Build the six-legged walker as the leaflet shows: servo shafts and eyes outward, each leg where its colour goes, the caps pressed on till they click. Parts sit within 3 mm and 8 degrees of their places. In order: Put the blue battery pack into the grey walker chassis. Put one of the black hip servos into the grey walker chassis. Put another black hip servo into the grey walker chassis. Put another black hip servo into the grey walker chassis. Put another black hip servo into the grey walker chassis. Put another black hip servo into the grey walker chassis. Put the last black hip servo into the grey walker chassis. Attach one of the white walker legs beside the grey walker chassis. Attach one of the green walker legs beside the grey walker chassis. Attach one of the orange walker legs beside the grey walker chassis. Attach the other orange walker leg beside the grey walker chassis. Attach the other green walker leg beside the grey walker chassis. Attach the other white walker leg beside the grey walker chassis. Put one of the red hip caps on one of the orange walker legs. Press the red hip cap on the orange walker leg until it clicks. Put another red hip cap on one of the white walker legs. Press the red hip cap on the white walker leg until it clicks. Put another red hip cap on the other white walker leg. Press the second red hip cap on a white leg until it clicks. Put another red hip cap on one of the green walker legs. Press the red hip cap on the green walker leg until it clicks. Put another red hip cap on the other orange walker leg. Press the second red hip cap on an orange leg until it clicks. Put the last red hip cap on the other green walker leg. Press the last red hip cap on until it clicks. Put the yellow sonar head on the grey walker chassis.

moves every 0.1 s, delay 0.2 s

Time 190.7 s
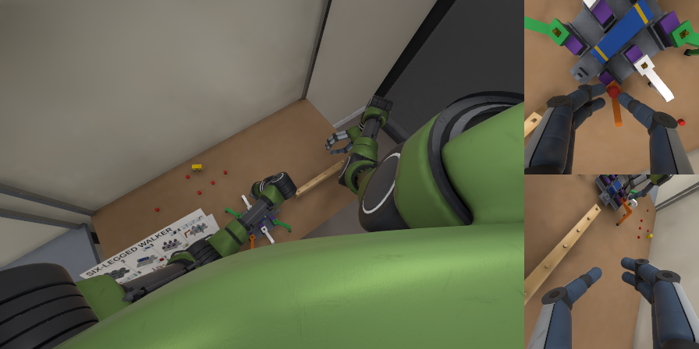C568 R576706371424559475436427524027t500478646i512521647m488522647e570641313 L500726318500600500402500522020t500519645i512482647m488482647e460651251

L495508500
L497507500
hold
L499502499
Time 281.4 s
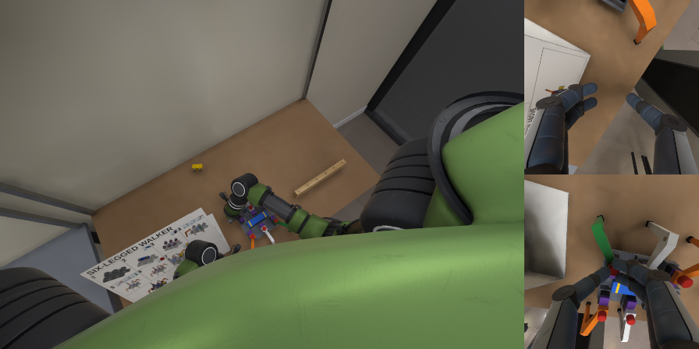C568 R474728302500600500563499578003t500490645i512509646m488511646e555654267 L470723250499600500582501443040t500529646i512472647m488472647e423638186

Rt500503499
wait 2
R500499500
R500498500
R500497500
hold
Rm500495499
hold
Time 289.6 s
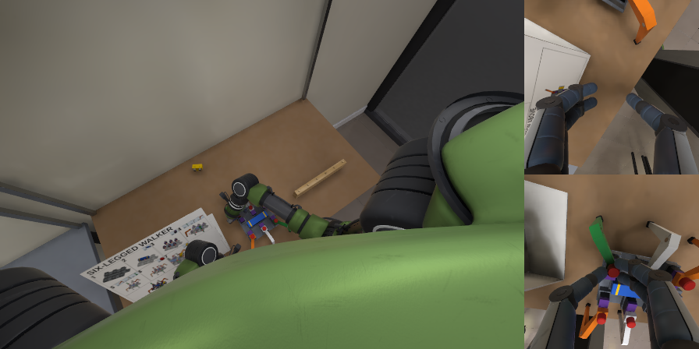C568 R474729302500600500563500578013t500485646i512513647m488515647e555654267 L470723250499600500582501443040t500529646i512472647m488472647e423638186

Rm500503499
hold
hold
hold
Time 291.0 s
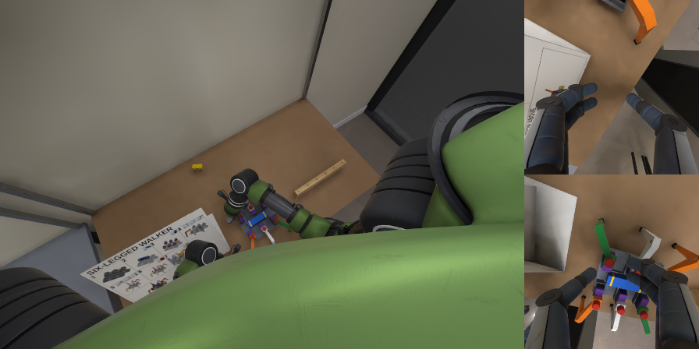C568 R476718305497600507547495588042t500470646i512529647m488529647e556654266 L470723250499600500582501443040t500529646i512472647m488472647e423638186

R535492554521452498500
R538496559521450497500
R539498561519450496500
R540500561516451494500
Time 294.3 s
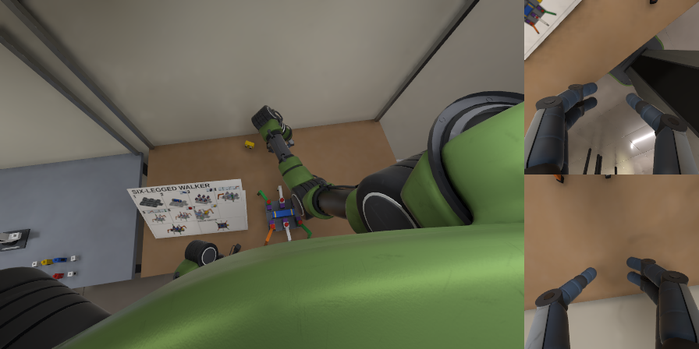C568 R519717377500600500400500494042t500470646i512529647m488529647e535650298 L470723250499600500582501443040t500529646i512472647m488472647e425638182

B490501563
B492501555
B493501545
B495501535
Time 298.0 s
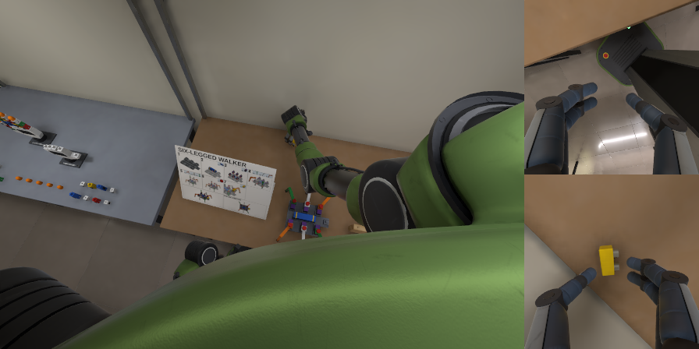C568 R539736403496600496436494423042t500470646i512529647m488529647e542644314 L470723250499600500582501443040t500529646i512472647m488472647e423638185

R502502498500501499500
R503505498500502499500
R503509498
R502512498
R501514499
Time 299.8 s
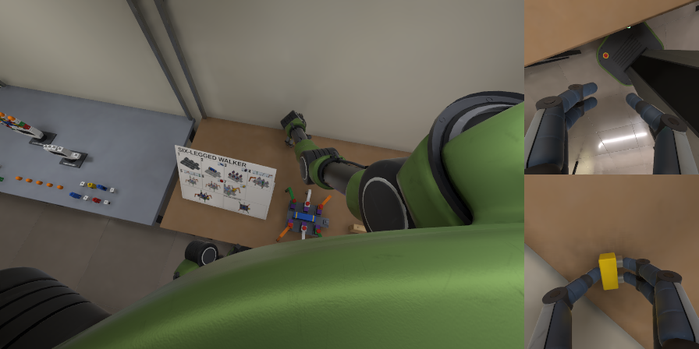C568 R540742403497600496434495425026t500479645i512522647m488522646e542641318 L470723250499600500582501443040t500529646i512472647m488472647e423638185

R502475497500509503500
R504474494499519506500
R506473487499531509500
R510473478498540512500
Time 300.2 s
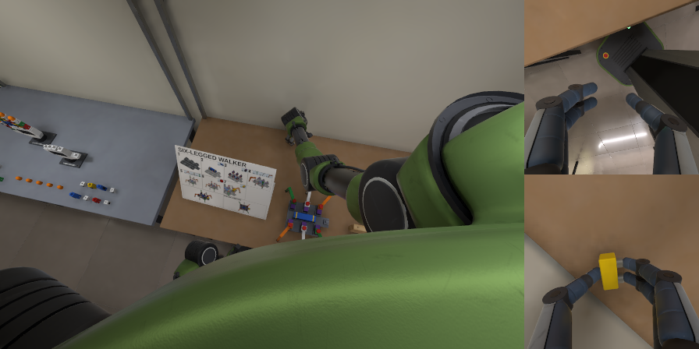C568 R540736402495600496430494429026t500479645i512522647m488522646e543644313 L470723250499600500582501443040t500529646i512472647m488472647e423638185

R514475467498547514500
R518478457497552515500
R520482449496554516500
R521485445496555516500
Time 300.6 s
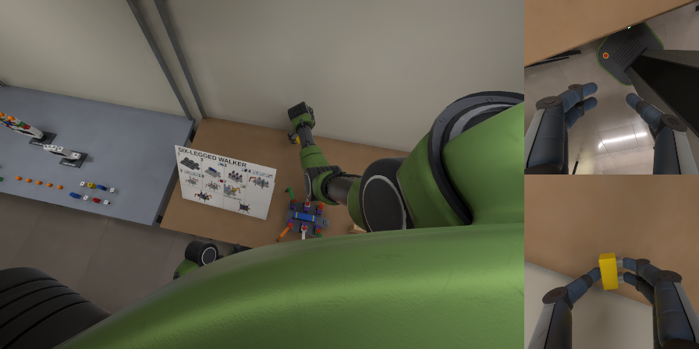C568 R544726393477597503405478476026t500479645i512522647m488522646e547649303 L470723250499600500582501443040t500529646i512472647m488472647e423638185

R522487443496555516500
R522489442495555516500
R522489441495555516500
R521490440495555516500
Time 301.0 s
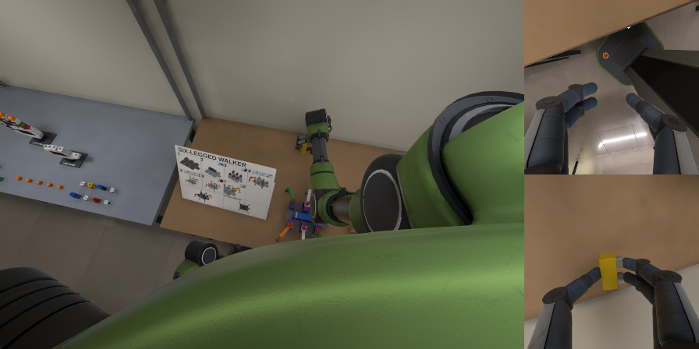C568 R551722377466593516413463532026t500479645i512522647m488522646e550653286 L470723250499600500582501443040t500529646i512472647m488472647e423638186

R521490439495555516500
R521490439494554515500
R520489440494554515500
R519489441494554515500
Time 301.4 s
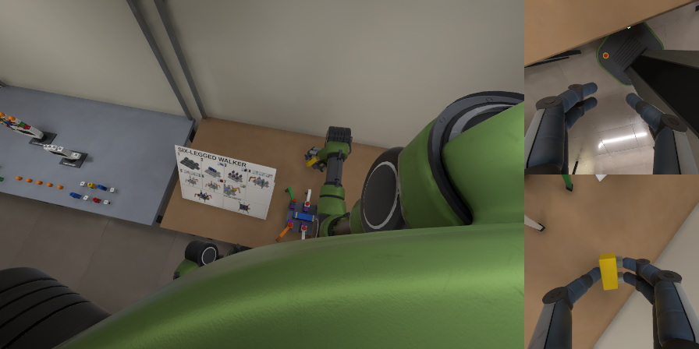C568 R559717354467587537467453582026t500479645i512522647m488522646e547654266 L470723250499600500582501443040t500529646i512472647m488472647e423638186

R518490442495555514500
R517491443495555512500
R513492443493555510500
R510493442490555508500
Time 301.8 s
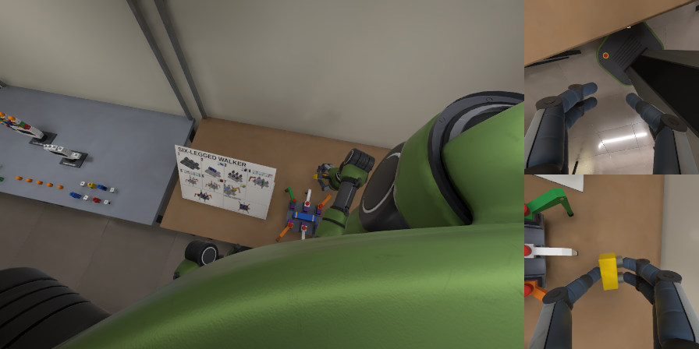C568 R566714337478585548524457587026t500479645i512522647m488522646e536652251 L470723250499600500582501443040t500529646i512472647m488472647e423638186

R507497443486555507500
R507502445483554506500
R507507450480553506500
R508512456478552507500
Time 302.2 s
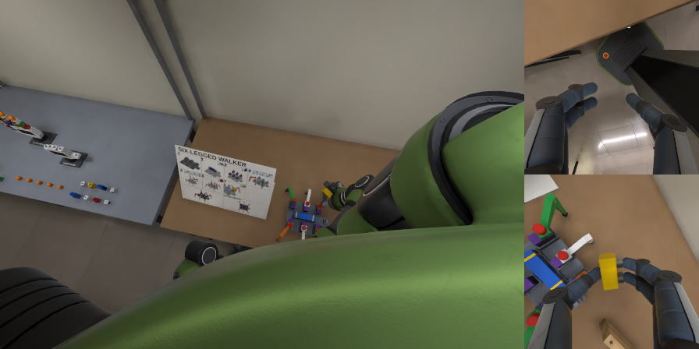C567 R570712317502590544578471556026t500479645i512522647m488522646e519646244 L470723250499600500582501443040t500529646i512472647m488472647e423638186

R506518464478547509500
R503522472480540510500
R502523482484532509500
R502521490488524507500
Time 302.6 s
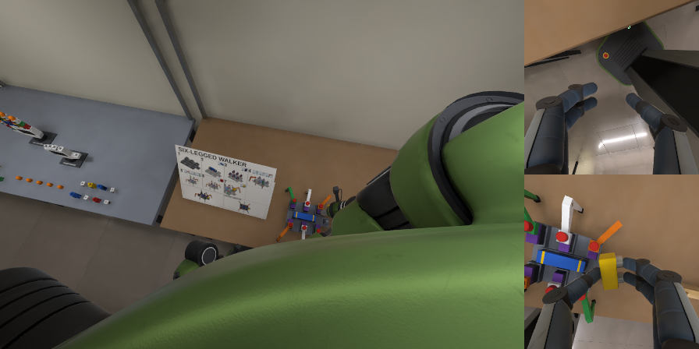C568 R573718301511599511599489501026t500479645i512522647m488522646e514645248 L470723250499600500582501443040t500529646i512472647m488472647e423638186

R503519496493514504500
R501517499
R501514500
R500510500
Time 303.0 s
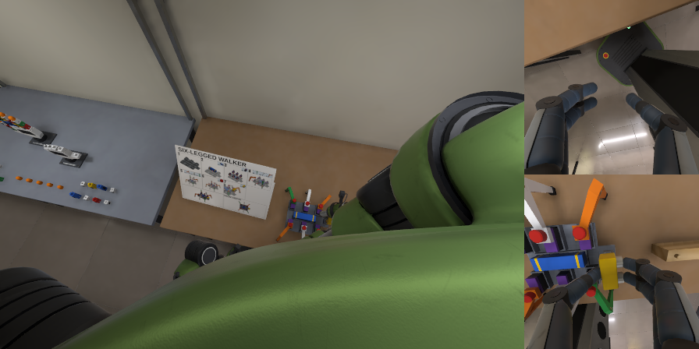C568 R573725298505600499598494481026t500479645i512522647m488522646e517647251 L470723250499600500582501443040t500529646i512472647m488472647e423638186

R500506500500500500500
R500503500
hold
hold
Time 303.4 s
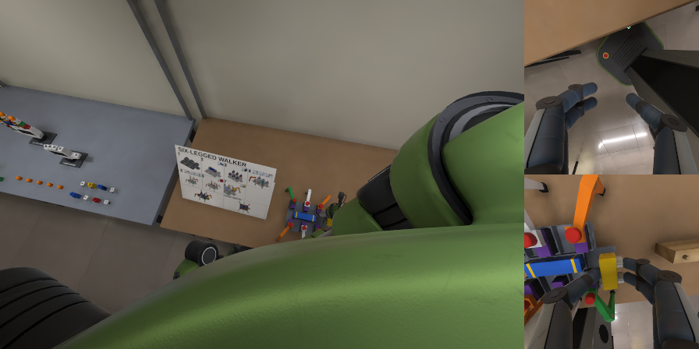C568 R573728298505600498598494481026t500479645i512522647m488522646e518647251 L470723250499600500582501443040t500529646i512472647m488472647e423638186

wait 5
R501501501
hold
hold
hold
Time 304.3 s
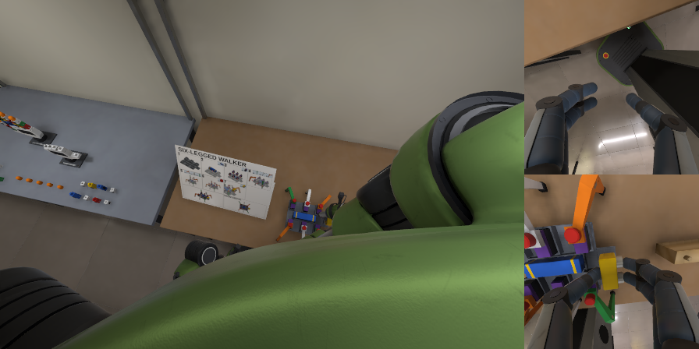C568 R573728298505600499598495481026t500479645i512522647m488522646e518647251 L470723250499600500582501443040t500529646i512472647m488472647e423638186

R500503499501501499500
R500506499
R500508499
R500508499500501500500
R500508500
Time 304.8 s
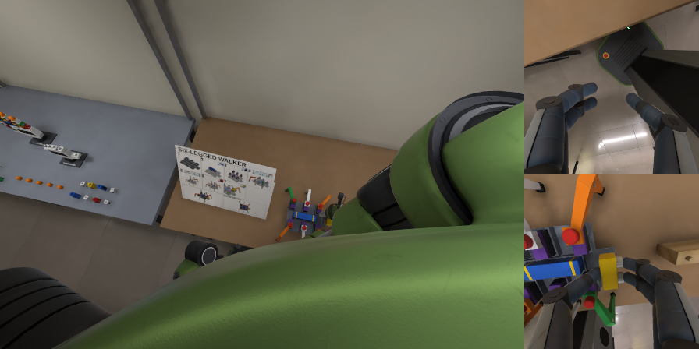C568 R573730298506600499598494480026t500479645i512522647m488522646e518647251 L470723250499600500582501443040t500529646i512472647m488472647e423638186

R500508500
R500506500
R500505500
hold
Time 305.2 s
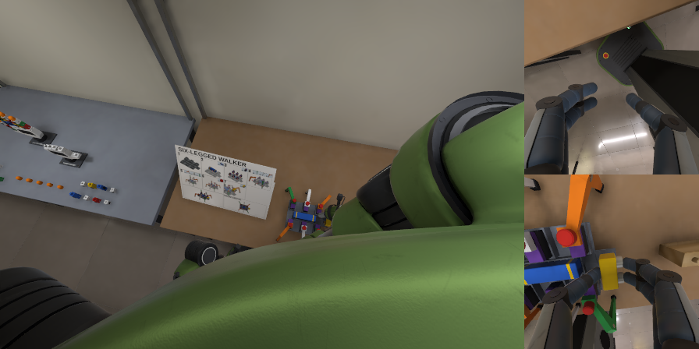C568 R573733298506600499598494479026t500479645i512522647m488522646e518647252 L470723250499600500582501443040t500529646i512472647m488472647e423638186

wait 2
Rt500505499i500495499m500496499
Rt500501500i500499500m500499500
Rt500498500i500502500m500501500
Rt500497500i500503500m500503500
Rt500496500i500504500m500504500
Rt500493500i500505500m500506500
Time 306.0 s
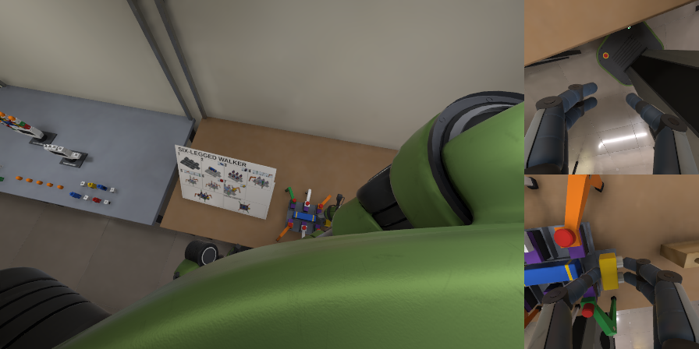C568 R573733298506600499598494479029t500477646i512524647m488524647e518647252 L470723250499600500582501443040t500529646i512472647m488472647e423638186

Ri500503500m500504500
Rm500501500
Rt500499500
hold
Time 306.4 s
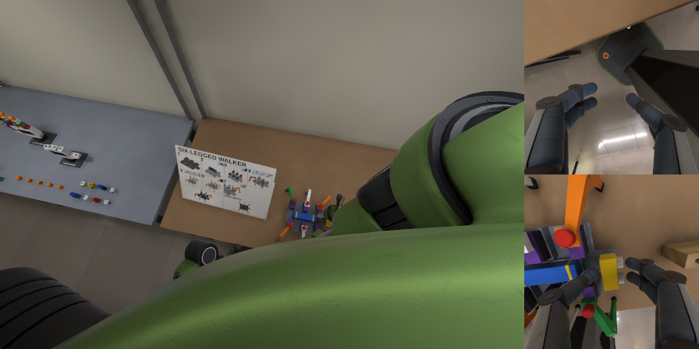C568 R573733298506600499598494479041t500471646i512528647m488529647e518647252 L470723250499600500582501443040t500529646i512472647m488472647e423638186

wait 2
R501496500
R501492500t500496500i500504500m500504500
R500483500t500490500i500510500m500510500
R500475499500501500500t500491500m500509500
R503470498501504499500
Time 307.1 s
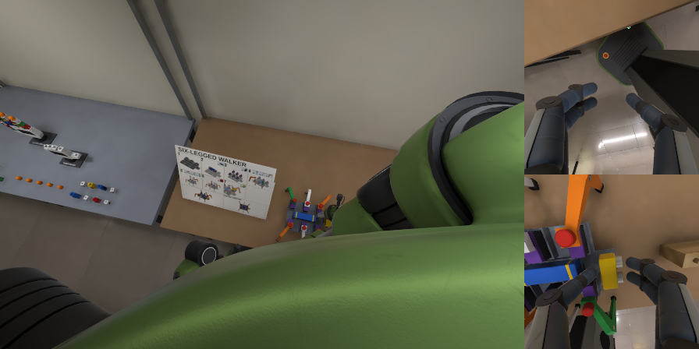C568 R573731298506600499598494479048t500467646i512532647m488532647e518647252 L470723250499600500582501443040t500529646i512472647m488472647e423638186

R507469496502509498500
R516466492502515496500
R524463488502520494500
R532458485503524492500
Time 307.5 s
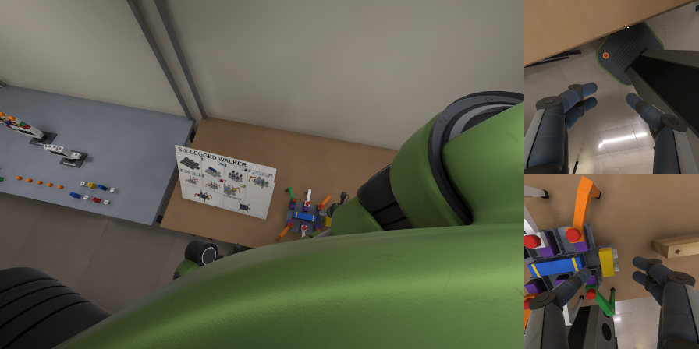C568 R576720297508600500595492470059t500461646i512538647m488537647e513646252 L470723250499600500582501443040t500529646i512472647m488472647e423638186

R535457483503526491500
R534459483503525491500
R531463484502522491500
R525470487502517493500
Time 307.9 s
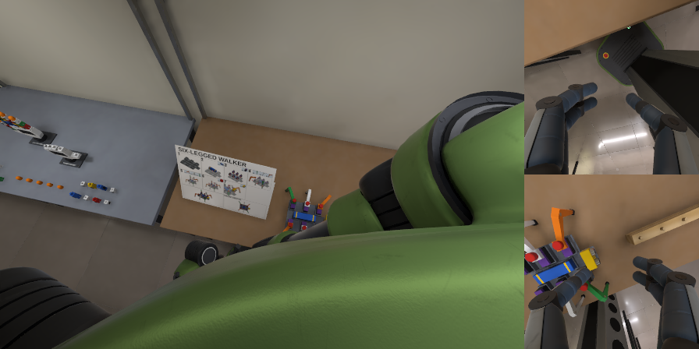C568 R586707292517599501583486447059t500461646i512538647m488537647e508645261 L470723250499600500582501443040t500529646i512472647m488472647e423638186

R519478490502512495500
R511487494
R505494497500503499500
R502498500
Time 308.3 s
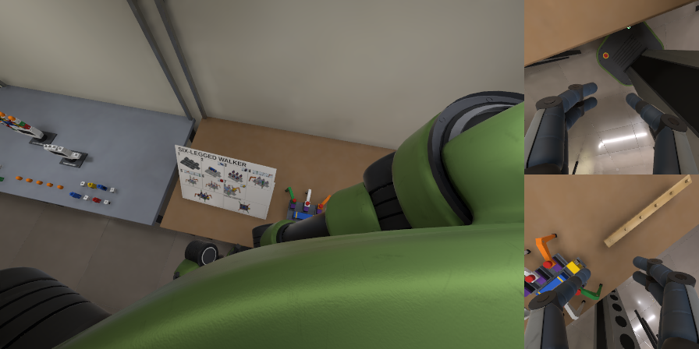C568 R594697287524597500570482430059t500461646i512538647m488537647e508645267 L470723250499600500582501443040t500529646i512472647m488472647e423638186

R501500500
hold
hold
hold
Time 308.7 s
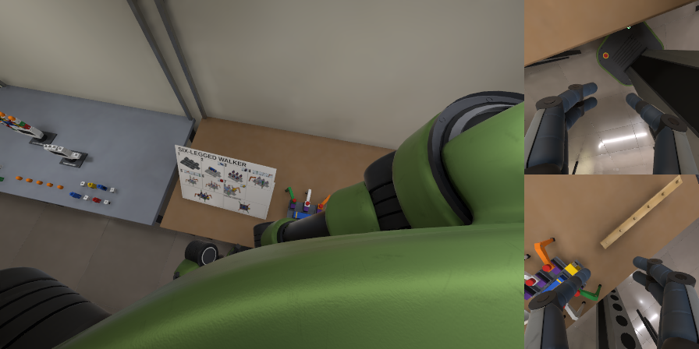C568 R595696287525597499569482430059t500461646i512538647m488537647e508645267 L470723250499600500582501443040t500529646i512472647m488472647e423638186

hold
hold
hold
hold
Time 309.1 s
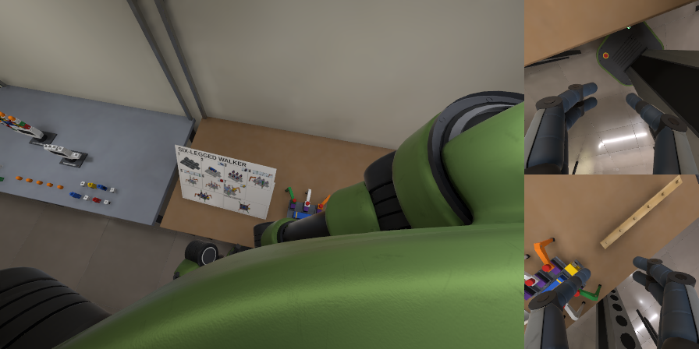C568 R595696287525597499569482430059t500461646i512538647m488537647e508645267 L470723250499600500582501443040t500529646i512472647m488472647e423638186

hold
hold
hold
hold
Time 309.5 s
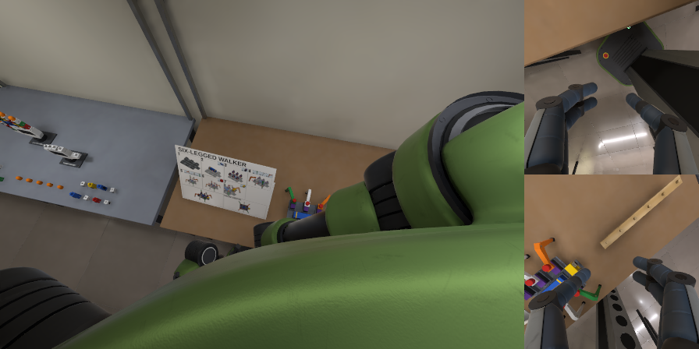C568 R595696287525597499569482430059t500461646i512538647m488537647e508645267 L470723250499600500582501443040t500529646i512472647m488472647e423638186

done
